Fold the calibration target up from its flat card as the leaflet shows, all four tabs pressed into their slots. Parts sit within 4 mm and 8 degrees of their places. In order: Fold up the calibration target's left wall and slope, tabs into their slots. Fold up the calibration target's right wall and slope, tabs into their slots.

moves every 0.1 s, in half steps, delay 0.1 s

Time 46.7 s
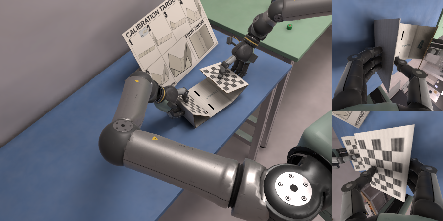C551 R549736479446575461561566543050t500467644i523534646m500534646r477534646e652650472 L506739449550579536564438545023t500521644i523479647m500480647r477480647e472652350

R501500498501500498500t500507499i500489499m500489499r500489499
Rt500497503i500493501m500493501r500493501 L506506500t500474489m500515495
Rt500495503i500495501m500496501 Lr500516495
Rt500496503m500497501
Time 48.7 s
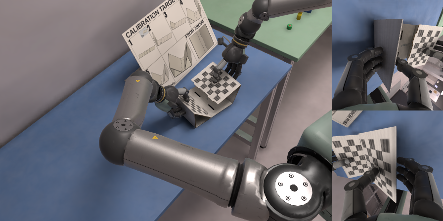C551 R544735475462588472572547551045t500468644i523531646m500530646r477531647e639642470 L506739449550579536565439545024t500522645i523481646m500481646r477481646e472652351

R492500493507500492500t500484500i500513500m500514500r500508500 Lr500514495
Rt500488499i500506500m500505499r500501500
Rt500498500i500499500m500498500r500499500 Lm500513495
Rt500508500i500496500r500497500
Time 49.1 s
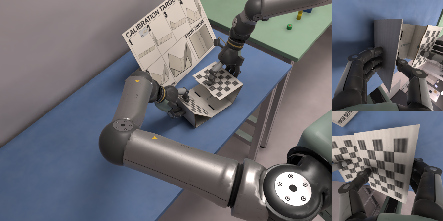C551 R543736474468592477575539554079t500451644i523547646m500547646r477545646e634640469 L506739449550579536565439545024t500522645i523481646m500481646r477481646e472652351

Rt500523499i500489500m500491500r500490500 Lt500473489i500511497
R497502497506500494500t500535494i500483499m500484499r500483499 Lr500513496
R492504493514500484500t500534492i500482498m500483498r500482498
R489502490521500478500t500520495i500486498m500486498r500486498
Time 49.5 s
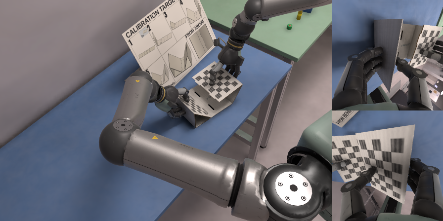C551 R543736474470593479575537554054t500467644i523538646m500538646r477538646e632639469 L506739449550579536565439545024t500522645i523481646m500481646r477481646e472652351

R489498490524500473500t500510499i500486499m500487499r500486499 Lm500513496
R489496490526502473500t500499503i500491500m500492500r500491500 Lt500474489
R489500490526502473500t500496503i500494500 Lt500474488
R489504490524502473500t500495503m500497500r500496500
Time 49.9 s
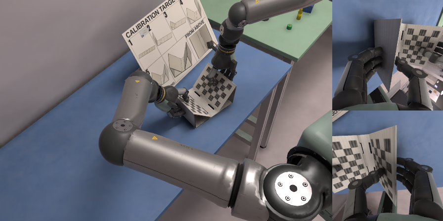C551 R541736473488599495580513558024t500483641i523525645m500525645r477525645e617633463 L506739449550579536564438545023t500522645i523480647m500481646r477480647e472652351

R487508489525502471500t500495502i500497500m500498500r500497500 Lm500512495
R489512490524502473500t500495502i500498500m500499500r500497500 Li500511496r500513495
R489514488523500476500
R491516488522500480500t500496501r500496499 Lm500512496
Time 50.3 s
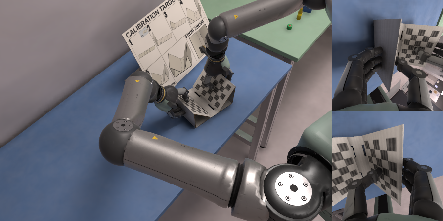C551 R539737472509599513581485556032t500478643i523528647m500528647r477527647e599632453 L506739449550579536565439545023t500522645i523480647m500480646r477480647e472652351

R494520487519502483500t500497501i500495499m500496499 Li500511497
R495518490512502489500
R496512492506500494500 Lm500512497r500513496
Ri500492498r500491499
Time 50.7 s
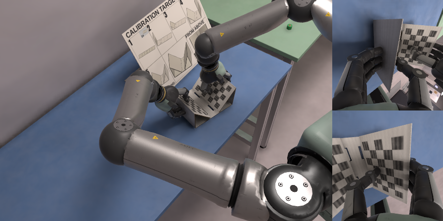C551 R538740471519595525580470553042t500474643i523533648m500533648r477533648e589635445 L506739449549579536565439546024t500522645i523480646m500480646r477480646e472652351

hold
Rt500500501
hold
R499506491
R497506490
R495506490 Lm500512498
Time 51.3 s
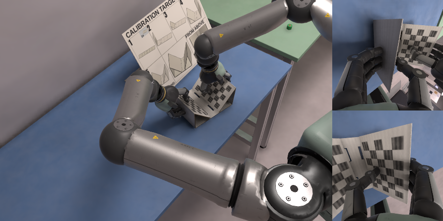C551 R538740471519595525580470552043t500473644i523534648m500534648r477533648e588635445 L506739449549579536565439546024t500522645i523480646m500480646r477480646e472652351

R495504490
R493504489
R491506488
R491506488m500492499 Lm500512497
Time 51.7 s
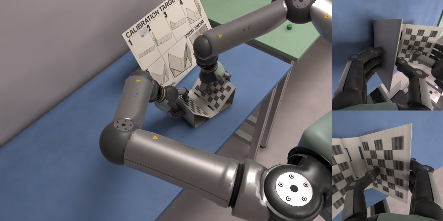C551 R538739471520595526579469552043t500473644i523534648m500534648r477534648e588635444 L506739449549579536565439546024t500522645i523480646m500480647r477480646e472652351

Lt500475488r500513497
hold
Li500511498
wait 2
R494504492500500500500 Li500511497m500512496r500513496
R494504492499500504500
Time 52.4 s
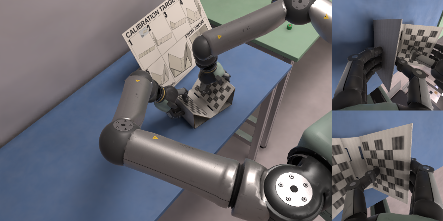C551 R538739471520594526579469552044t500473644i523534648m500534648r477534648e587635444 L505739449549580536565439546024t500521645i523480647m500480647r477480647e472651351

R496502492496498505500
R496500492495498507500
R498500493495500507500
R498500493495500507500
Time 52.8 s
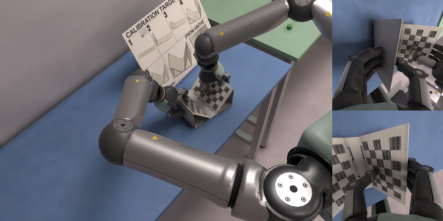C551 R537739470517596524580473553043t500472645i523532648m500532648r477532648e590634446 L505739449549580535565439546024t500522645i523480647m500480647r477480647e472651351

R496500492m500494499
hold
hold
R496504492501500498500 Li500510497
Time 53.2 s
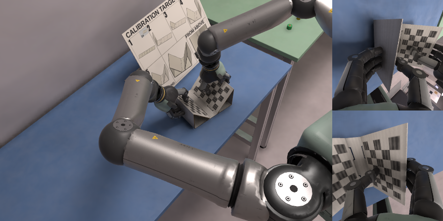C551 R537739470514596522581476553042t500472645i523532648m500532648r477532648e592634448 L505739449549580535565439546024t500522645i523480647m500480647r477480647e472651351

R496506492501500496500
R497508490504500495500
R497508490505498493500
hold
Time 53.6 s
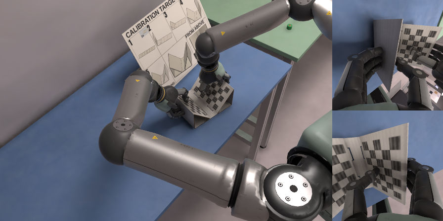C551 R537740470517596524580472553042t500472645i523532648m500532648r477532648e589635446 L506739449549580535565439546024t500522645i523480647m500480647r477480647e472651351

Ri500494499m500495499r500494499 Lt500475488
R500504494497500501500i500498500m500498500r500498500
R500500494497500503500t500499500i500500499m500500499r500500499e504496501
R501494496495500507500i500501500m500501500r500501500
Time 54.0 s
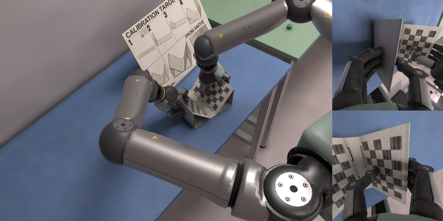C551 R537740470518595524580472553043t500473644i523533648m500533648r477533648e589635445 L506739449549580535565440546024t500522645i523480647m500480647r477480646e472651351

R503490499493500508500t500498500 Lt500475488i500510497
R504486499493500508500t500498500
R506484500495500507500t500496500i500502500m500502500r500502500
R506488500t500491500i500505499m500505499r500505499
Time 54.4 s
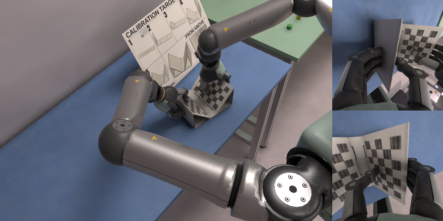C551 R537738470513597520581478554046t500472644i523535648m500535648r477535648e593632448 L506739449549579536565439546024t500522645i523480647m500480647r477480646e472652351

R504494501499500502500t500488501i500508499m500508499r500508498
Rt500486501i500509499m500509499r500508499 Lt500476489i500510497
Rt500486500i500510499m500510499r500508499
Rt500487500i500510500m500510500r500509500
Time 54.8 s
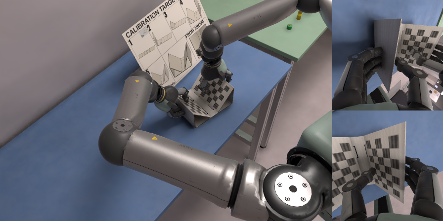C551 R537736470511597519582480554064t500461645i523542647m500542647r477542647e595631449 L506739449550579536565439545023t500521645i523480647m500480647r477480647e472652351

Rt500487500i500511500m500511500r500510500
R506500502t500487500i500511500m500511500r500511500
Rm500507500
Ri500503500m500503500 Lt500476490
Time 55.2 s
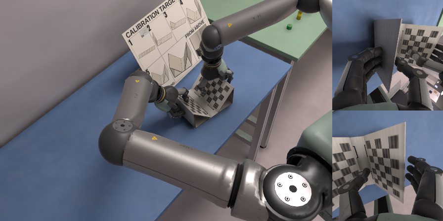C551 R538737470511597519582480554091t500446645i523555647m500555647r477553647e595631450 L506739449550579536565439545023t500521645i523480647m500480647r477480647e472652351

Li500509497
Ri500499500 Lm500511496
hold
R503496499t500497500i500502500m500502500r500503500 L506502500500500500500t500480491i500505497m500507497r500508497
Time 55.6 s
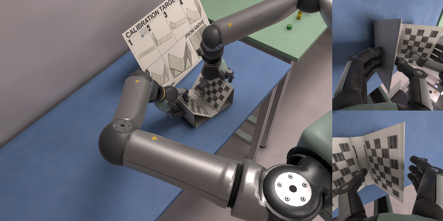C551 R538737470511597519582480554099t500441645i523558647m500558647r477557647e595631450 L506739449550579536565439545023t500521645i523480646m500480646r477480647e472652351

R502488501t500493500i500506500m500506500r500506500 L506494500499500502500t500484492i500501497m500503497r500504497
R504474501497500501500t500490500i500509500m500509500r500509500 L506478500497500503500t500489494i500496498m500498498r500499498
R506456500497500503500t500489500i500511500m500511500r500511500 L506454500495500507500t500496495i500491499m500493498r500494498
R511436500495500502500t500490500i500509500m500510500r500511500 L505434498493500513500t500505498i500487500m500488499r500489499
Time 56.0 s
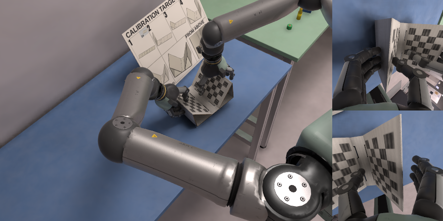C551 R538733471510598518582481554114t500434645i523565647m500565647r477565647e596629450 L506736449548581534566441547023t500517642i523476645m500476645r477477646e473650351

R515418499495500502500t500492500i500507500m500507500 L501420490490500516500t500514501i500483500m500484500r500484500
R519408500494500504500 L497410484488500517500t500525504i500484501m500483501r500482501
R523408500492500504500 L497408480485500518500t500527504i500486501m500485502r500483501
R532414500493500502500 L497412473486500516500t500525502i500488501m500487501r500486501
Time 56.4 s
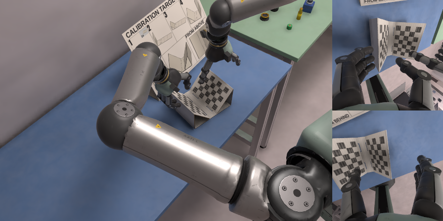C551 R541715471507599515582486555126t500424645i523574647m500574647r477574647e604619450 L505718447538588528572453551055t500532643i523458646m500459645r477460646e474637351

R540422501493500502500 L493420466488500517500t500519501i500491501m500490501r500489501
R541444497495500502500 L491442465491500514500m500493500
R533468497495500502500 L494464470493502508500i500497500r500497500
R522486499 L495484479494502504500
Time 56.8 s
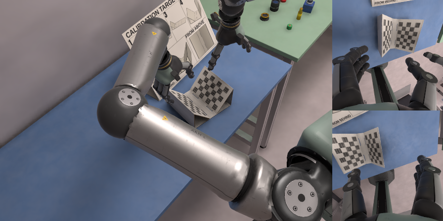C551 R548700470505599510582490556126t500424645i523574647m500574647r477574647e615610451 L503703440528594521577465554088t500553645i523448647m500447647r477447647e478624349

L496494492497500503500
R503498499 L501500498
hold
hold
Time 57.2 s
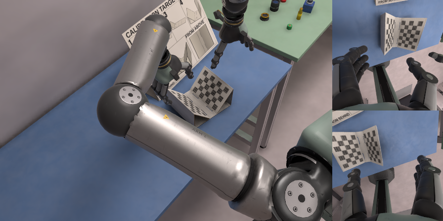C551 R550699470505599509582491556126t500424645i523574647m500574647r477574647e618609452 L503702438526595519577468555091t500555645i523447647m500447646r477447647e478622349

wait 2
L503498499
L504498499
hold
L503498499
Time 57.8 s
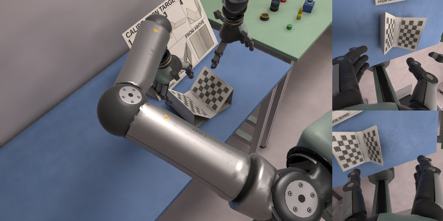C551 R550699470505599509582490556126t500424645i523574647m500574647r477574647e618609452 L503702438526595519577468555091t500555645i523447647m500447646r477447647e478622349

hold
hold
hold
hold
